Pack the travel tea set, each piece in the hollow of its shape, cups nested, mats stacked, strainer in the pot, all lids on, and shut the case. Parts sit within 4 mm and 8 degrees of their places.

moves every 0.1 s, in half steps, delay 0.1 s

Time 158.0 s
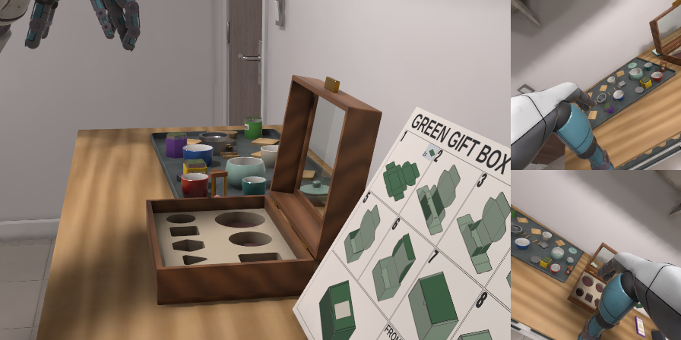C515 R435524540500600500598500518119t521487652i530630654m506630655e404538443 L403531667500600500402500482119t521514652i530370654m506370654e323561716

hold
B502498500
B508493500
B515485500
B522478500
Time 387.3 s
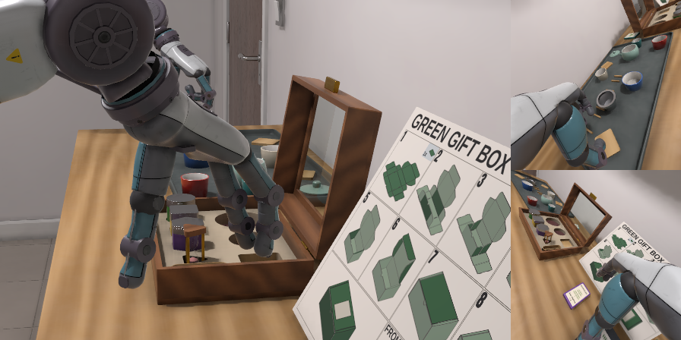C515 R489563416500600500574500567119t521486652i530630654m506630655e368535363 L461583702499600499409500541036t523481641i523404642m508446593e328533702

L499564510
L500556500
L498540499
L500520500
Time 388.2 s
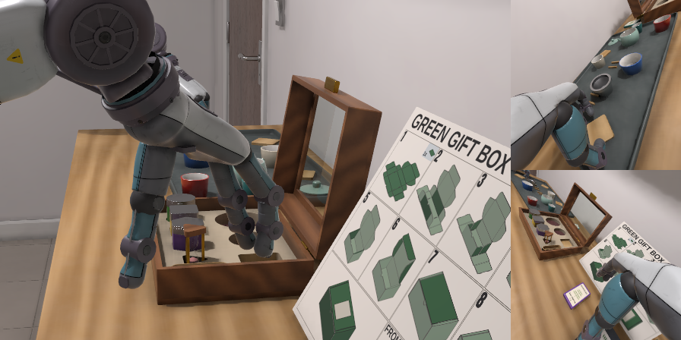C515 R489563416500600500574500567119t521486652i530630654m506630655e368535363 L461597705500600500408500540036t523481641i523404642m508446593e327536702

L498512499
L500512500
L500510500
L500510500t500499498i500501498
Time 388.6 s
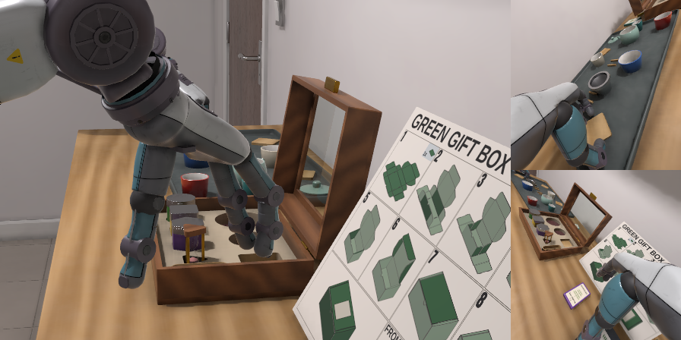C515 R489563416500600500574500567119t521486652i530630654m506630655e368535363 L460600705500600500408500539036t523481641i523404642m508446593e327536702

L500510500t500497500i500502500m500500499
L500510500t500499498i500501498m500500501
L500510500t500499500i500501500m500500501
L500512500t500497499i500503499m500500498
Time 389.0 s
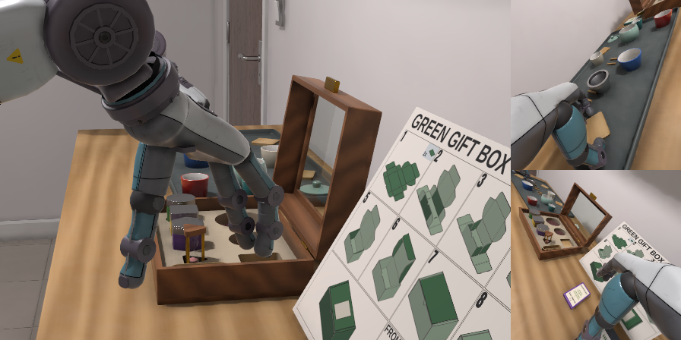C515 R489563416500600500574500567119t521486652i530630654m506630655e368535363 L460601705500600500408500539033t523479639i523405640m508446593e327536702

L500514500t500493499i501507499m500501496
L500518500t501494499i501505499
L499518502t500497499i500502499m500500496
L499520502t501498500m500500496
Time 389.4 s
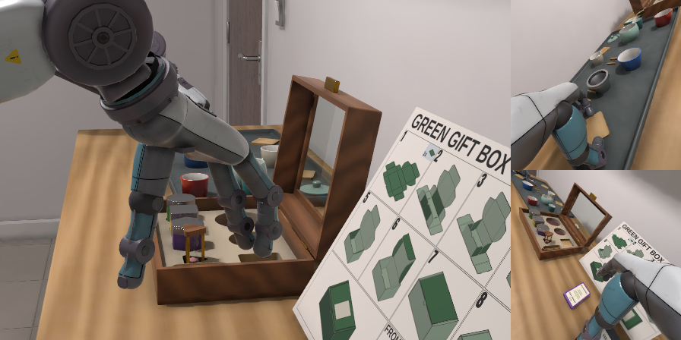C515 R489563416500600500574500567119t521486652i530630654m506630655e368535363 L461602704500600500408500539030t523477638i524407639m508447590e328536702

Lt501498500
Lt501498499i500502499m500499498
hold
hold
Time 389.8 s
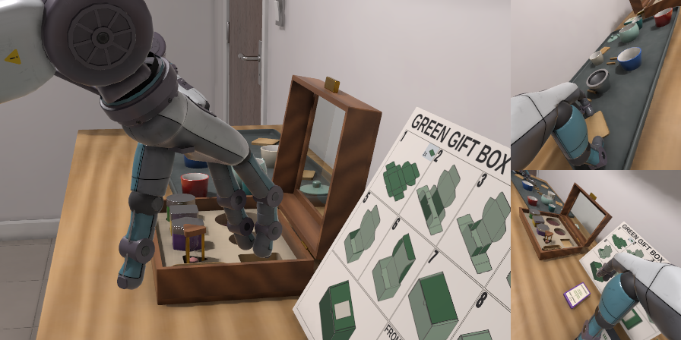C515 R489563416500600500574500567119t521486652i530630654m506630655e368535363 L461602704500600500408500539030t523477637i524407638m508446586e328537702

hold
L499510502t501496499i500503499
L499504502i501504499m500500499
L499500502t501495499i501505499m500500498
L500496500
L500494500t500494498i500506499m500500497
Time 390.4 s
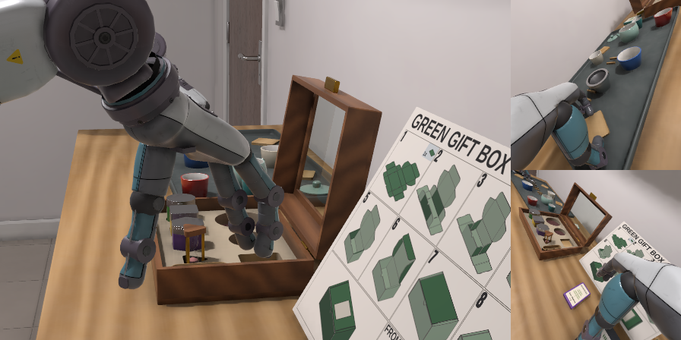C515 R489563416500600500574500567119t521486652i530630654m506630655e368535363 L461602705500600500408500539030t524477636i524407637m508445584e328537702

L500494500
L500494500t501493498i501507498m500499497
L500494500
L500496500
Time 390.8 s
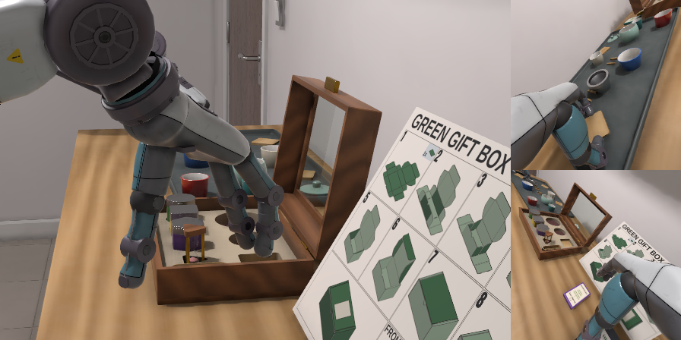C515 R489563416500600500574500567119t521486652i530630654m506630655e368535363 L461601705500600500408500539030t524477636i524407637m509445581e327536702

L500496500
L500494500t500493498m500500498
L500494500
L500494500
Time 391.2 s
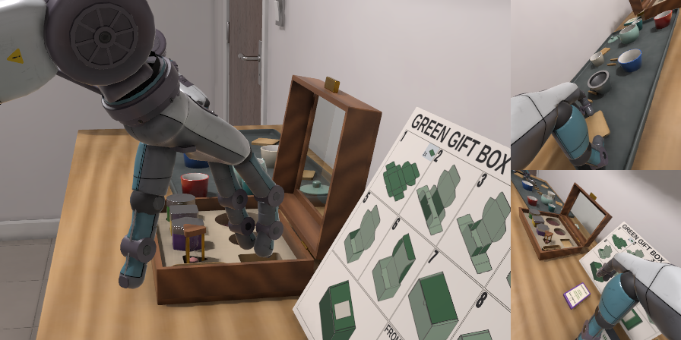C515 R489563416500600500574500567119t521486652i530630654m506630655e368535363 L461600705500600500408500539031t525477636i524407637m509444580e327536702

L500494500
L500492500
L500492500
hold
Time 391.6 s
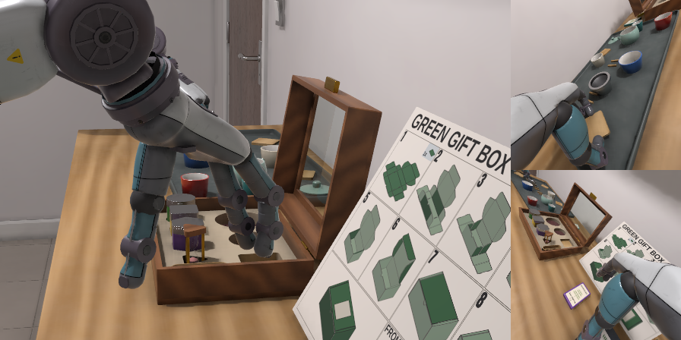C515 R489563416500600500574500567119t521486652i530630654m506630655e368535363 L461599705500600500408500539031t525477636i524407637m509444578e327536702

hold
hold
L500480500
L500454497
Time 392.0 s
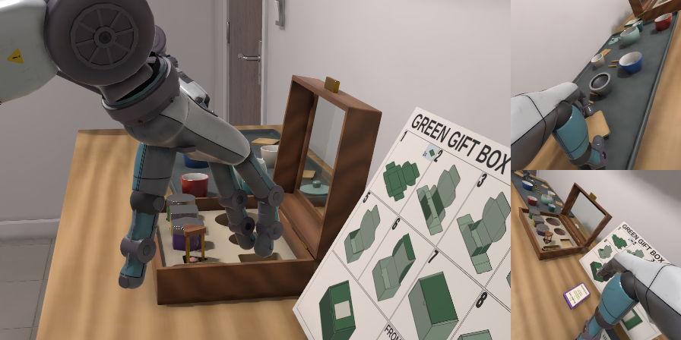C515 R489563416500600500574500567119t521486652i530630654m506630655e368535363 L460598705500600500408500539031t525477636i524407637m509444578e327536702

L501432493
L503422484e503480500
L508436464500506500500
L513460442498512499500
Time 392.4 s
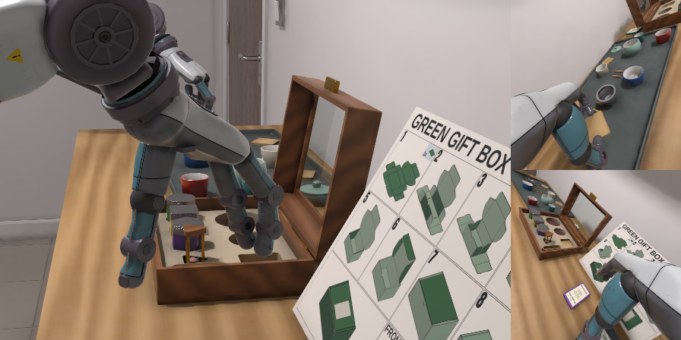C515 R489563416500600500574500567119t521486652i530630654m506630655e368534363 L461583702500600500408500540031t525477636i524407637m509444578e327533702

L515484423497516500500
L518494410497516500500
L519498405498516499500e525494498
L519496402498516499500
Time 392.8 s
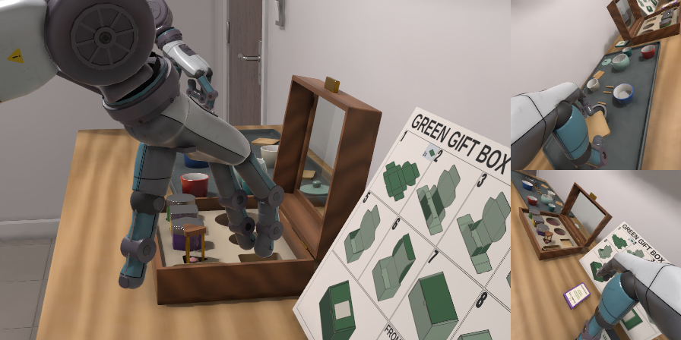C515 R489563416500600500574500567119t521486652i530630654m506630655e368534363 L464580685500600499413501550031t525477636i524407637m509444578e330532702

L518496404498516499500
L518500404497518500500
L518500404496518499500e537496495
L519498402497516497500
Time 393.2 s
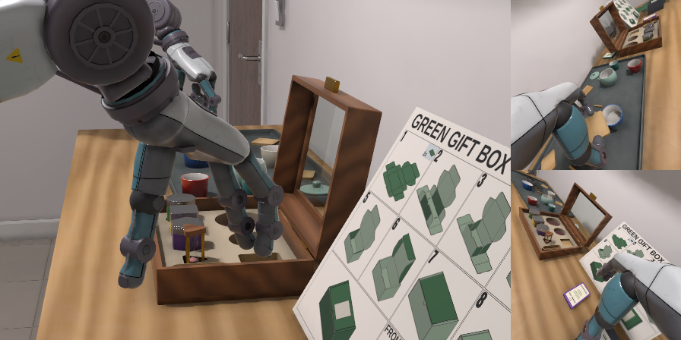C515 R489563416500600500574500567119t521486652i530630654m506630655e368534363 L468579663501600498421502561031t525477636i524407637m509444578e337532701

L519494402497516497500
L519494405498518499500
L518500407497518500500e549492487
L518500404496516499500
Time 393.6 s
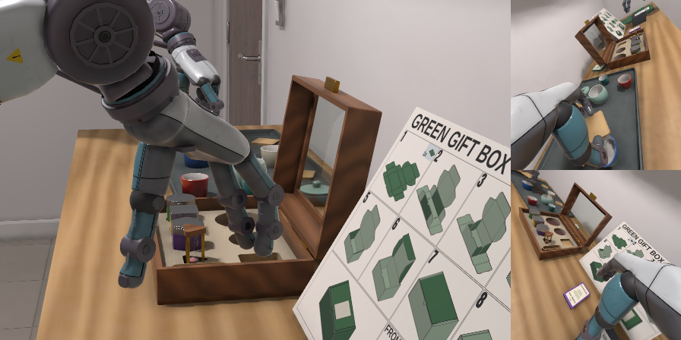C515 R489563416500600500574500567119t521486652i530630654m506630655e368535363 L472578642502600497429503570031t525477636i524407637m509444578e347531699

L519498402497516497500
L518500401498516499500e557496481
L519496402498516499500
L519496402498518499500
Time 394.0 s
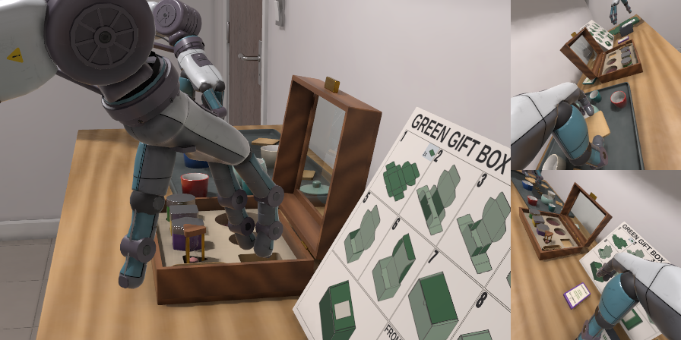C515 R489563416500600500574501567119t521486652i530630654m506630655e368534363 L476578621502600495438505578031t525477636i524407637m509444578e358530695

L518498404497518497500e561498473
L518498404497516497500
L518496404498516499500
L518496404498516499500t499493498e563498465
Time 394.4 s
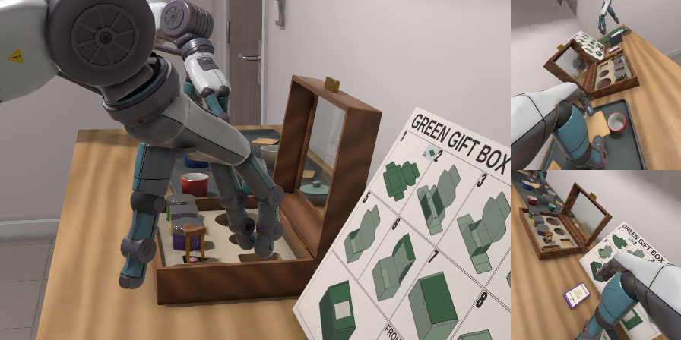C515 R489563416500600500574501567119t521486652i530630654m506630655e368534363 L480577600503600494449507586031t525477636i524407637m509444578e372529689

L518498404497516497500
L518498404497516497500e563500459
L519502405497514500500
L522500405497512500500e564500452
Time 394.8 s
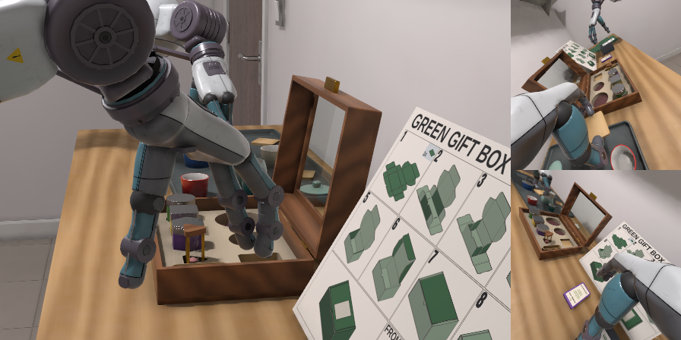C515 R489563416500600500574501567119t521486652i530630654m506630655e368534363 L484577578503600492460508591031t524477636i524407637m509444578e386529680

L522502402497510497500
L524502404497508497500e560500447
L525502405496508499500
L525502405496508499500e558502440
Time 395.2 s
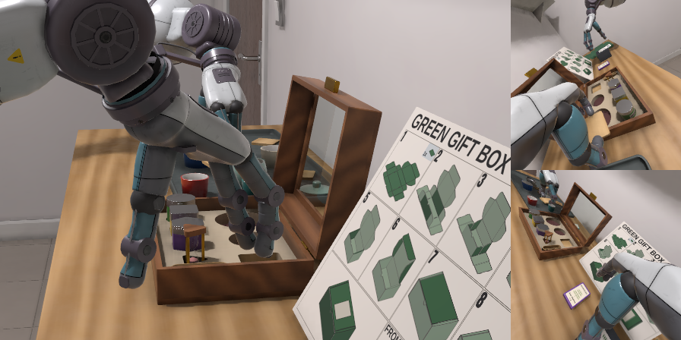C515 R489563416500600500574501567119t521486652i530630654m506630655e368535363 L489577557502600490467510594031t524477635i524407637m509444578e400529668

L524504406496506499500
L524502406497506497500e552500434
L525502408498508499500
L527502406497508497500
